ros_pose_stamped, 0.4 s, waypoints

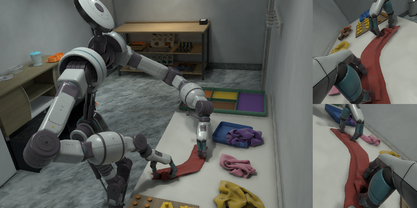R 449 -323 22, 2 1 -100, 98 17 2, 50, tips 21 25 153, 30 95 154, 6 94 154. L 631 -102 23, 0 -1 -100, -9 100 -1, 48, tips 21 -23 153, 30 -93 155, 6 -90 154. Base. Camera 716 -1452 1024, -21 87 -45, 98 20 -7
right_pose: {position: {x: 0.4495, y: -0.3234, z: 0.0217}, orientation: {x: 0.643, y: 0.766, z: 0.009, w: 0.006}}
right_gripper: {position: 0.0496}
right_thumb: {thumb_x: 0.0213, thumb_y: 0.0246, thumb_z: 0.1528}
right_index: {index_x: 0.0297, index_y: 0.0948, index_z: 0.1544}
right_middle: {middle_x: 0.0057, middle_y: 0.0943, middle_z: 0.1538}
left_pose: {position: {x: 0.6313, y: -0.1023, z: 0.0231}, orientation: {x: -0.044, y: 0.999, z: -0.007, w: 0.001}}
left_gripper: {position: 0.0483}
left_thumb: {thumb_x: 0.0212, thumb_y: -0.0230, thumb_z: 0.1529}
left_index: {index_x: 0.0298, index_y: -0.0929, index_z: 0.1546}
left_middle: {middle_x: 0.0058, middle_y: -0.0903, middle_z: 0.1543}
base: {forward: 0.0000, left: 0.0000, turn_left: 0.000}

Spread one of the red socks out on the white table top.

right_pose: {position: {x: 0.4423, y: -0.3258, z: 0.0206}, orientation: {x: 0.643, y: 0.766, z: 0.006, w: 0.004}}
right_gripper: {position: 0.0706}
right_thumb: {thumb_x: 0.0216, thumb_y: 0.0108, thumb_z: 0.1528}
right_index: {index_x: 0.0297, index_y: 0.1050, index_z: 0.1543}
right_middle: {middle_x: 0.0057, middle_y: 0.0992, middle_z: 0.1543}
left_pose: {position: {x: 0.6312, y: -0.0969, z: 0.0201}, orientation: {x: -0.044, y: 0.999, z: -0.008, w: 0.000}}
left_gripper: {position: 0.0656}
left_thumb: {thumb_x: 0.0222, thumb_y: -0.0113, thumb_z: 0.1528}
left_index: {index_x: 0.0298, index_y: -0.1007, index_z: 0.1535}
left_middle: {middle_x: 0.0058, middle_y: -0.0963, middle_z: 0.1543}
